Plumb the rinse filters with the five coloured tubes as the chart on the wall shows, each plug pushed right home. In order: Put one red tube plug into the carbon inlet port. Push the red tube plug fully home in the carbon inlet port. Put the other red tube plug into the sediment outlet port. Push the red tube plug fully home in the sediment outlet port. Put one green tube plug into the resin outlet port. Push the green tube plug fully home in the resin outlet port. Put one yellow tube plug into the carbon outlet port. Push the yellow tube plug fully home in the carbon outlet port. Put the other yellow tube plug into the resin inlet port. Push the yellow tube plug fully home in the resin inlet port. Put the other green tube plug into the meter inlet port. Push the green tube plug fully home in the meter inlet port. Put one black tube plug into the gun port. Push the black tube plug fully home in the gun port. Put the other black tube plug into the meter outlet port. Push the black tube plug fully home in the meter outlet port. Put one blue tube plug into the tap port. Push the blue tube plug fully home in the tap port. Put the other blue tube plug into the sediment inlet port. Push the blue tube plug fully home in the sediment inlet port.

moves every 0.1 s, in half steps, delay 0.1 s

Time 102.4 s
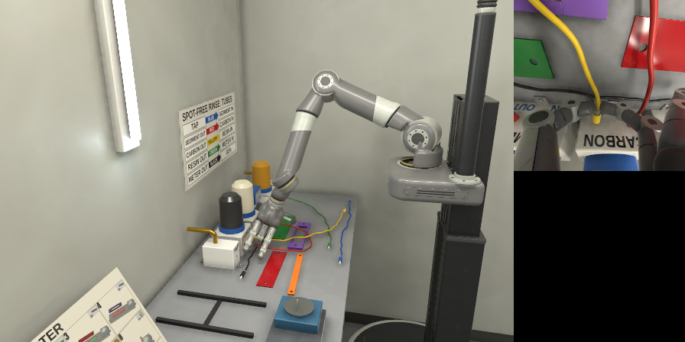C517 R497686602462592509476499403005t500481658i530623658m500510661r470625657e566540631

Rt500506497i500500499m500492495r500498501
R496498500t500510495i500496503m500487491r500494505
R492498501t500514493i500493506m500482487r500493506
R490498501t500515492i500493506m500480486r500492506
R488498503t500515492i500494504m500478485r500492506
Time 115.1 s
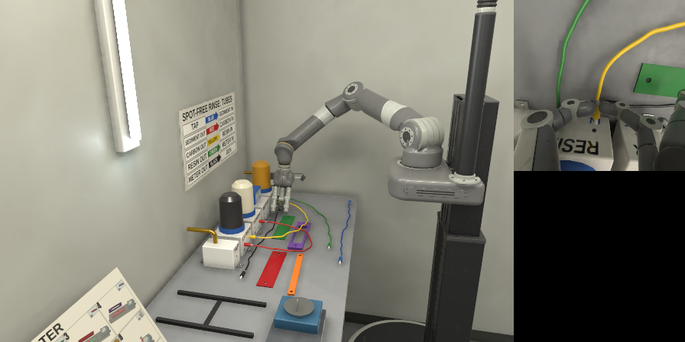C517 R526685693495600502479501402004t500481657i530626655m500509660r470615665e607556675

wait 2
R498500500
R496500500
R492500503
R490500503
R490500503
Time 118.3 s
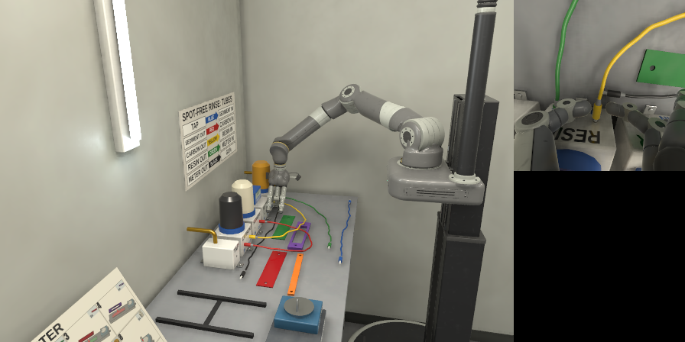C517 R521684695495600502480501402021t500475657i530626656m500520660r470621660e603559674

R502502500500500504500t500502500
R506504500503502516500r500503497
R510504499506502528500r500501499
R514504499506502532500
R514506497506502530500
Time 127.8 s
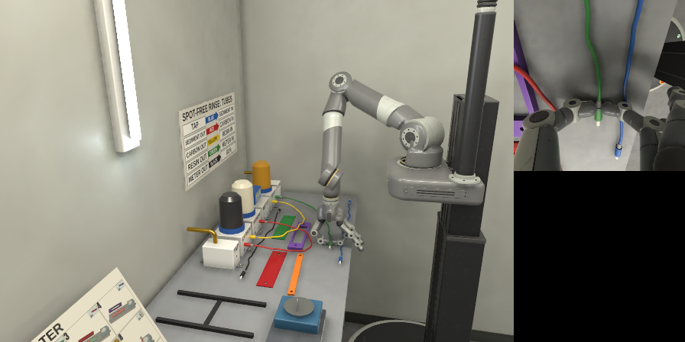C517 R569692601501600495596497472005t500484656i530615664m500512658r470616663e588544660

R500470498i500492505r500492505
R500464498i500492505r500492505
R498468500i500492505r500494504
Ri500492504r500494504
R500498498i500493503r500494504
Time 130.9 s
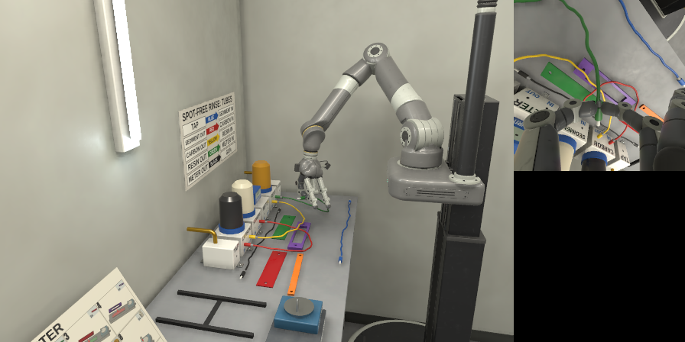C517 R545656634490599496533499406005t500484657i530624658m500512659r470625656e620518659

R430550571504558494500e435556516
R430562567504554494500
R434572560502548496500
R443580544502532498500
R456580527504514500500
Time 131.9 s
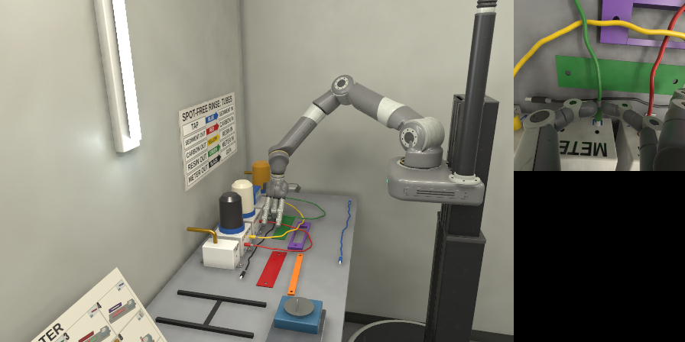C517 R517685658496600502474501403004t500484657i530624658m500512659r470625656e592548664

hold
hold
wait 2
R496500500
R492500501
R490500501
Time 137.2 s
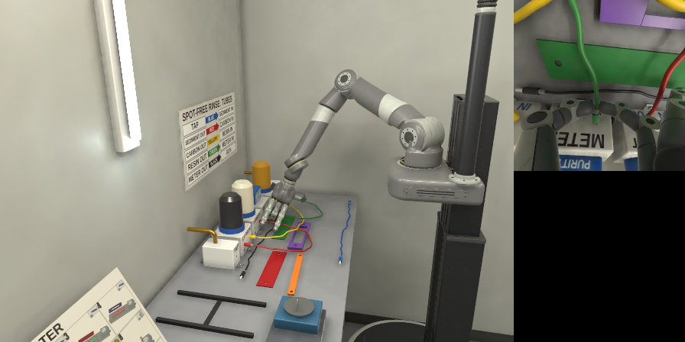C517 R513686658463592510476501403003t500481658i530620661m500508661r470619662e595542664

R488498503t500509496i500493505m500486492r500494505
R486500503t500511495i500496503m500484490r500493505
R484498503t500512494m500481488
R484498505t500514493i500501499m500479486r500497502
R484498505t500515492m500476484
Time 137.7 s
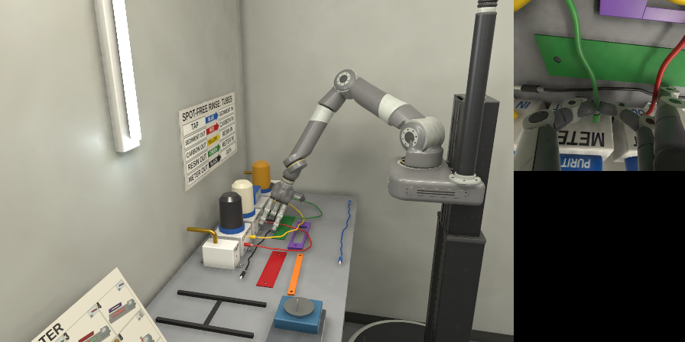C517 R512686658463592510476501403001t500483657i530608670m500508660r470608670e594542663

R482498503t500516491m500474482r500501499
R484498503i500502499
R482500505t500516491
R480500505
R478498505
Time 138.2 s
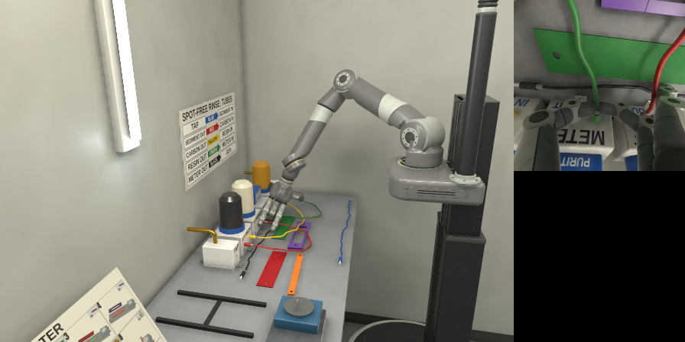C517 R511686659463592509477501403001t500483657i530606672m500507659r470605672e593542662

R476498506
R474498508
R498500500500502500500
hold
hold
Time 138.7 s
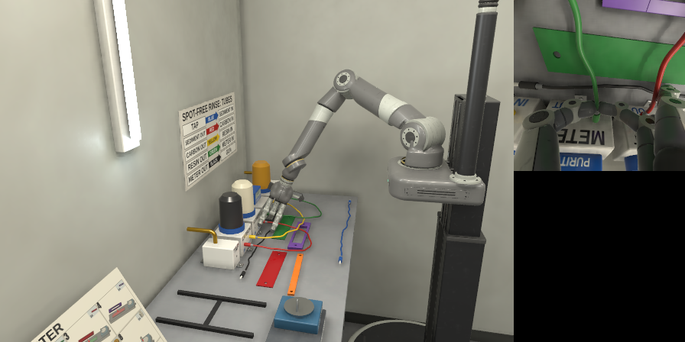C517 R511686659462592509477500403001t500483657i530608671m500507659r470605672e594542662

hold
hold
hold
R498498500t500514492i500502499m500477484r500505497
R502494498t500507496i500508494m500490492r500515489
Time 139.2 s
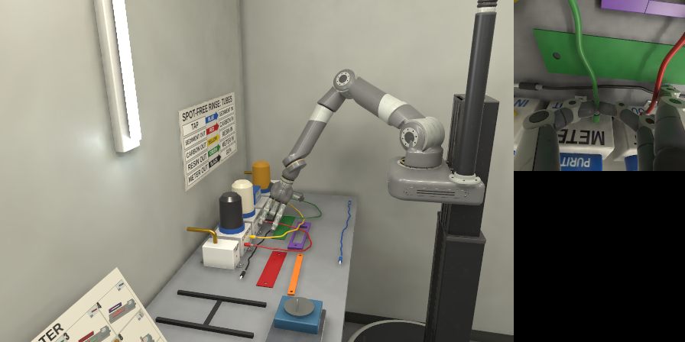C517 R511686658463592509477500403001t500483657i530608671m500507659r470604673e594542662

R512472495t500499500i500509494m500505499r500517487
R521448491500500496500t500496501i500514488m500511501r500512491e517448481
R525442484499498488500t500496501i500511490m500511500r500508494e519446479
R525450478497496482500i500508493m500508501e519460485
R523456476497494480500t500498500i500508493m500503500r500505496e522472495
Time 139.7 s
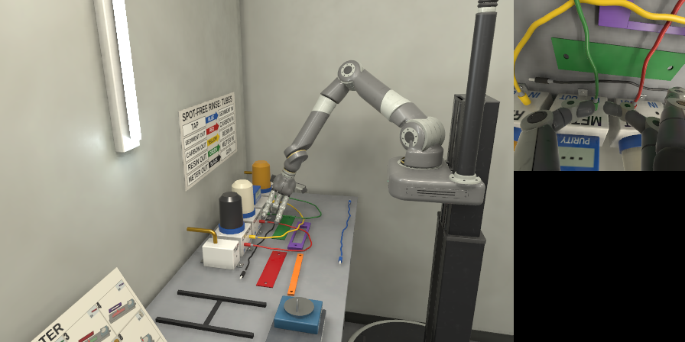C517 R515677657466594509477501403012t500481658i530618663m500516660r470618663e597533659

R522458466497488482500i500505496r500505496e520480499
R511466429499472484500i500503497r500505496e501486490
R497478392501458484500
R486486375501450486500
R483490371501448490500
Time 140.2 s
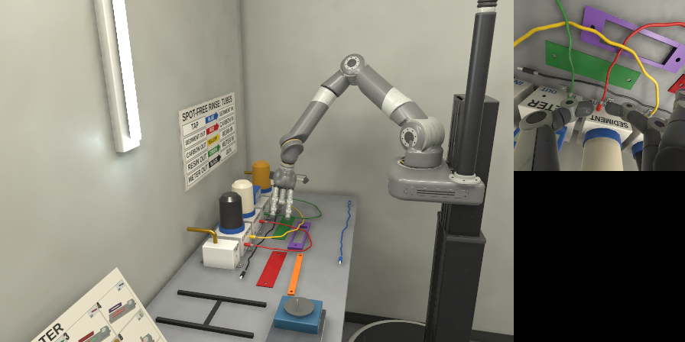C517 R518666637481598502503503400017t500479657i530625657m500519660r470624658e598527656

R486490375501450490500e454508469
R486488375501450490500e452512469
R486488375501448490500e447514463
R486490375501448490500e443516458
R486494373501450492500e441520452
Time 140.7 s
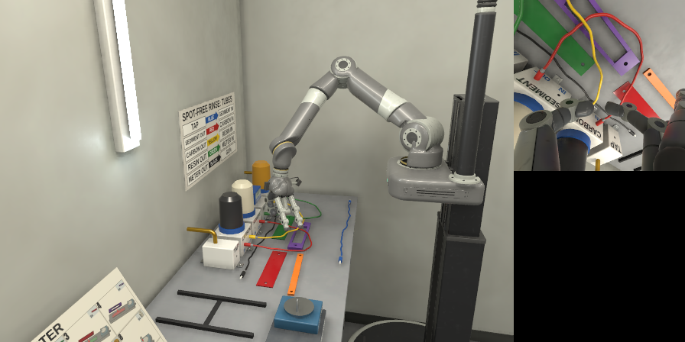C517 R515663606489599497546503411017t500479657i530625656m500519660r470624657e585529646

R479494371501450492500e436526444
R472498374503448492500e432534436
R458504377502448494500e429544428
R442512386502450496500e431554424
R431520396502452496500
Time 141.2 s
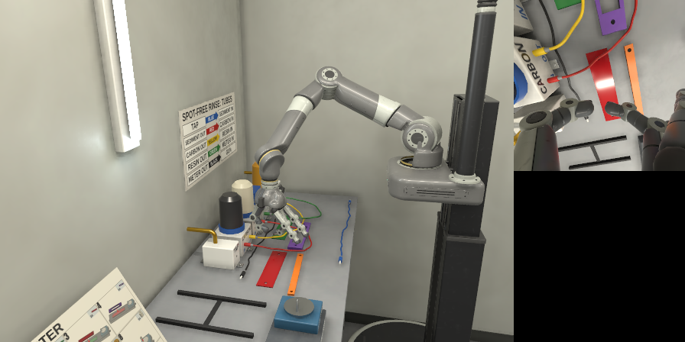C517 R508663571499600497583499445017t500479658i530625656m500519660r470624657e567537629

R422530411500454498500
R419540429500460500500
R429554461500474502500
R445560490500488502500
R462548506
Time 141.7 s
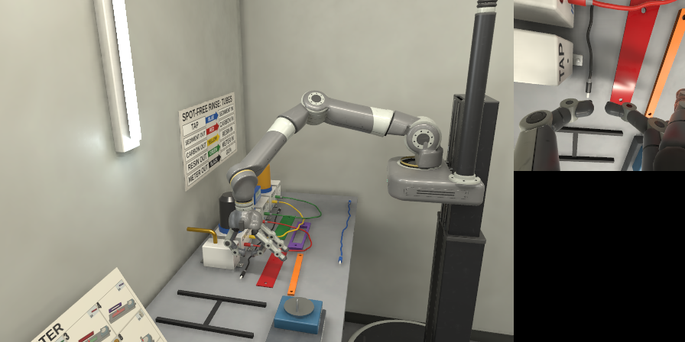C517 R487674549504600498598496481017t500479658i530625656m500519660r470624657e551557608

R479530511
R490516507
R496506504
hold
hold
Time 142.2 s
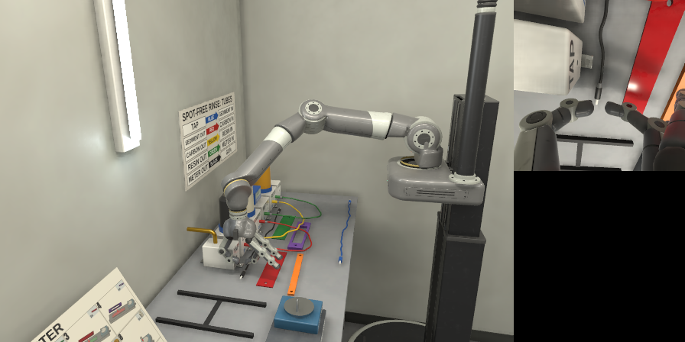C517 R482681551503600498598497482017t500479658i530625656m500519660r470624657e549564605

hold
R500502502t500499500m500501500
R505520508500502500500t500496500m500503500e499516510
R507540514500504500500m500503500
R507548512
R502542506
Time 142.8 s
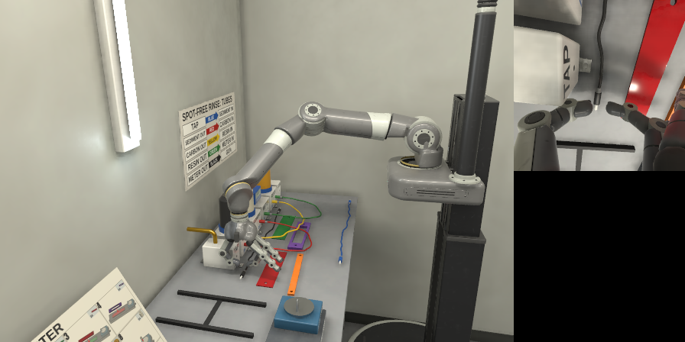C517 R483684552503600498598497481020t500477658i530625656m500521660r470624657e548567606

R502532502
R500520502
R500510500
R500504500
hold
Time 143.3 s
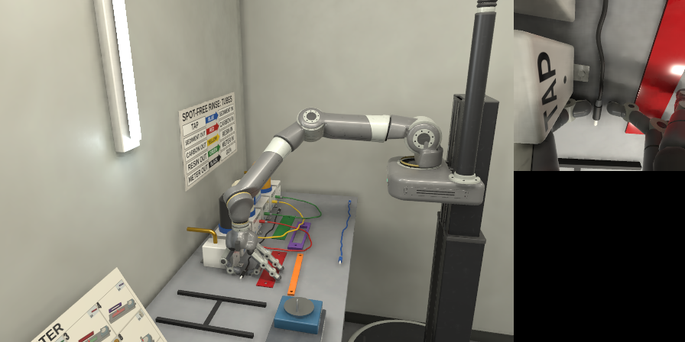C517 R483693553503600498598497480023t500475657i530625656m500522660r470624657e548572606

Rt500500501
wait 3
Rt500505500m500495500
hold
Rm500495500
Rt500503501m500495500
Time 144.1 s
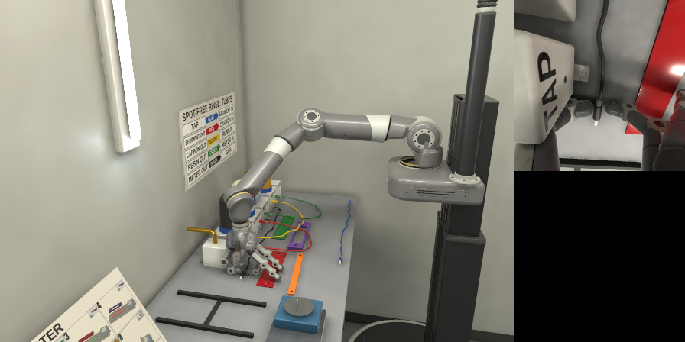C517 R483693553502600498598497480017t500478657i530625656m500519660r470624657e548572606

Rt500503501m500495500
Rm500495500
Rt500499500m500499500
Rt500505496i500496503m500490494r500497502
Rt500511493i500493506m500481488r500494505
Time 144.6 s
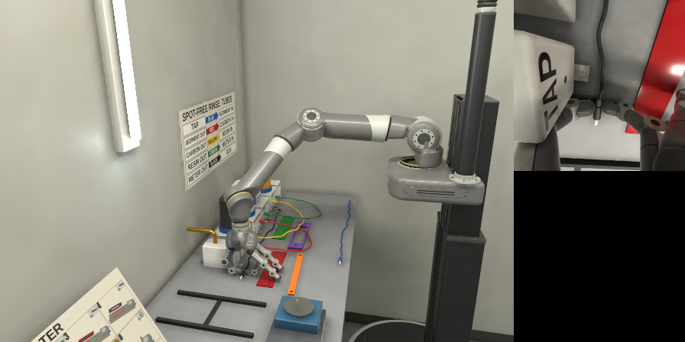C517 R483693553502600498598497480010t500481658i530625656m500514661r470624657e548572606

Rt500515491i500493506m500476483r500493506
Ri500492506m500478485r500492506
Rt500516492i500492506m500476485r500492506
R498494500i500492506r500492506
R500484500i500492506r500492505
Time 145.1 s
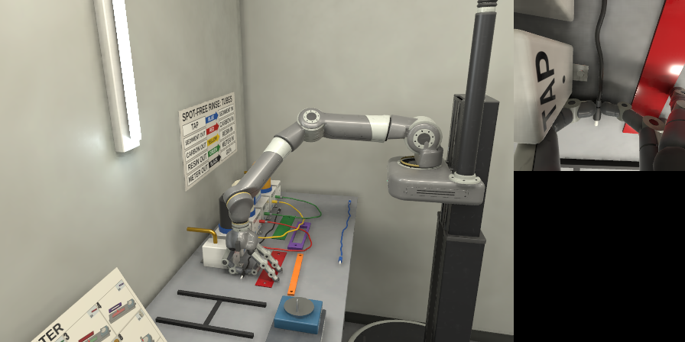C517 R484692553503600498598496480005t500483657i530618662m500512659r470615664e548572606

R500470500i500492505r500492505
R500460500t500513493i500492505m500478486r500492505
R498464500i500492505r500492505
Rt500513492i500492505r500492505
Ri500492505
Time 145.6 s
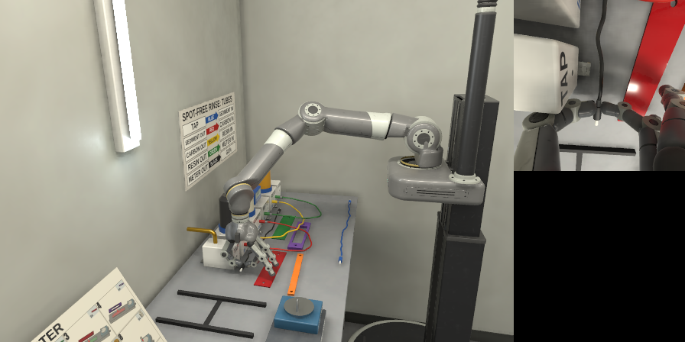C517 R483685553502600498598497480005t500483657i530605671m500512660r470603673e549566607

R500500500i500493503r500497501
hold
Ri500515491r500514491
Ri500516491r500516491
Ri500515490r500515490
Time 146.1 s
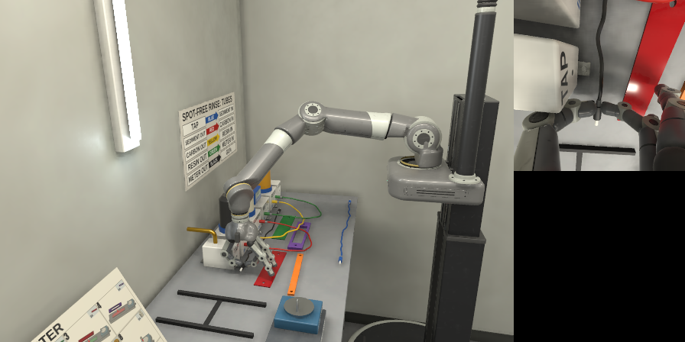C517 R483685553503600498598497480005t500483657i530606670m500512660r470605671e549566607

Ri500514489r500514489
Ri500512491r500513489
Ri500507494r500509493
Ri500505496r500505496
hold
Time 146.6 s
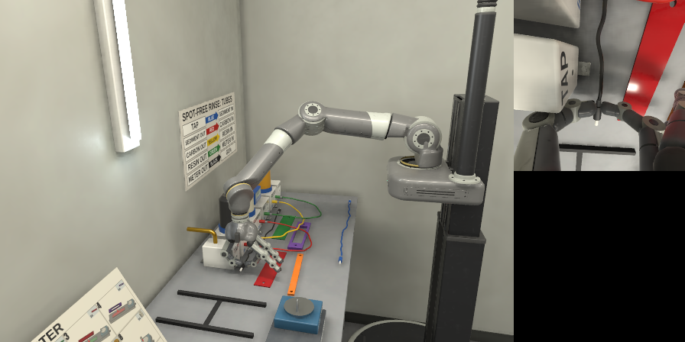C517 R483685553503600498598497480005t500483657i530623658m500512660r470625656e549566607

hold
hold
R500468500
R502434498e511460515
R504400494494502502500
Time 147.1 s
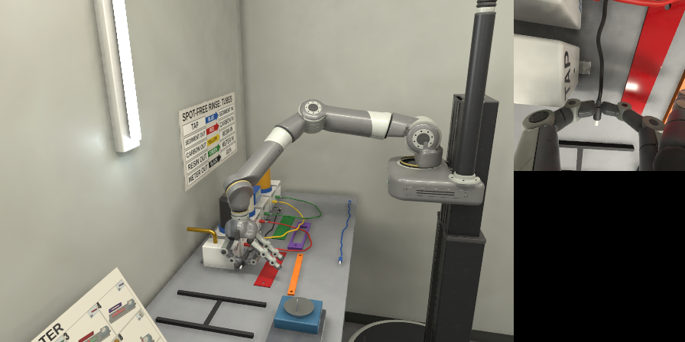C517 R483680553502600498598497480005t500483657i530627655m500512660r470626656e549564607

R505382488490502503500
R507372480486502503500
R508370469480502503500e532440536
R506370468478502503500e535450540
R504372470476502506500
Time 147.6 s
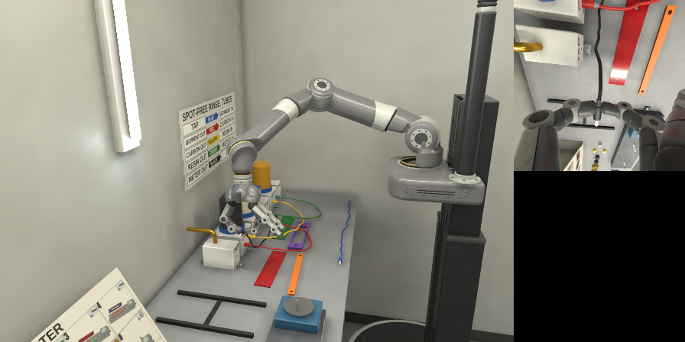C517 R485647547498599485598499478005t500483657i530627655m500512660r470626656e556546615

R504370468474502506500
R504370468474502506500
R504372468476502506500
R506376464476500506500e528476526
R506376464474500506500e524484526
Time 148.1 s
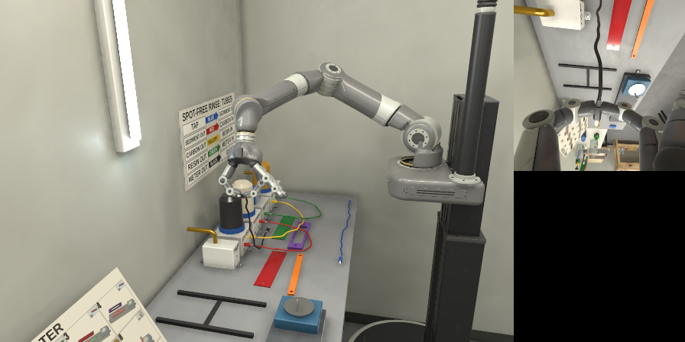C517 R486611537491593464597500476005t500483657i530627655m500512660r470626656e566533624

R504376466474502506500e523482521
R504372466474502506500e521480515
R504370466474502506500e519482513
R508372473474502506500e521484515
R517374481474502506500e525484518
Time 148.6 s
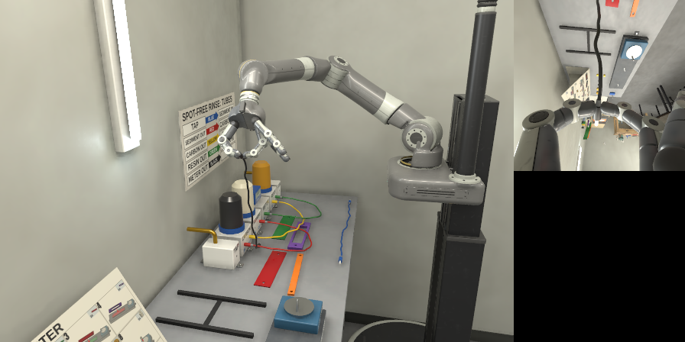C517 R487576527485581444597500475005t500483657i530627655m500512659r470626656e573527629

R525372490476502508500e532484526
R534370496476502508500
R540370503474502506500
R545376511474502506500
R552400523478502505500
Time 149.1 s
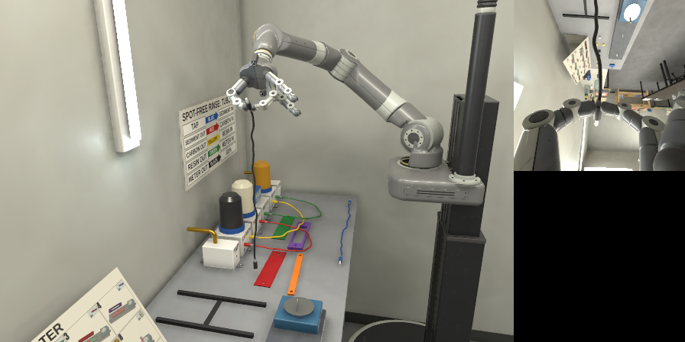C517 R495543525479567429596501472005t500483657i530627655m500512659r470626656e582522635

R562426530482502505500
R567458538486500503500
R571486547492500501500
R576500559494500500500
R583502569494500500500
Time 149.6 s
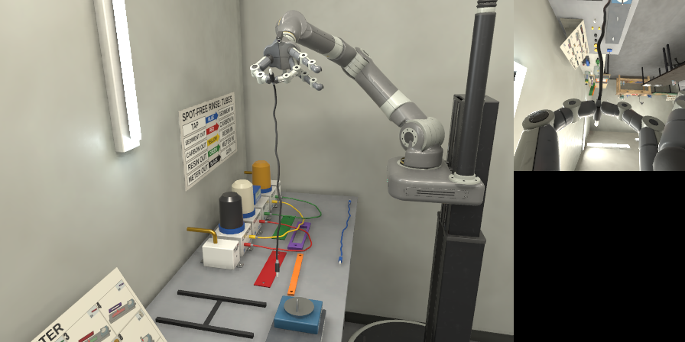C517 R514525536474555420595501470005t500483657i530627655m500512659r470626656e598521650

R587502580496500500500
R588502590498500500500
R587502597496500500500
R581500601496502500500
R575500605496504500500
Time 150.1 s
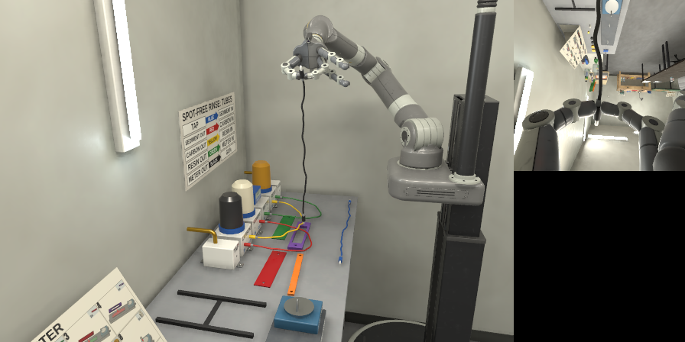C517 R538525559471550418594501467005t500483657i530627655m500511659r470626656e624531670

R571502604494506500500
R565506602494508500500
R559508604494510500500
R551518605496512498500
R545534605500514496500
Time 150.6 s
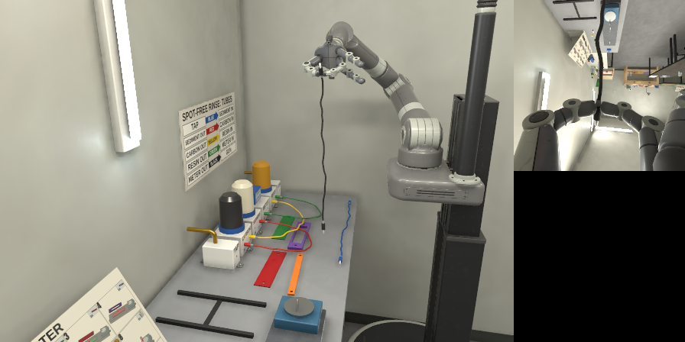C517 R556526588462544419591501458005t500483657i530627655m500511659r470626656e652550680

R543556603506516494500
R541576604509518491500e599542483
R535590604513520491500
R533600604515518489500e569556483
R531600604515518487500e549568489
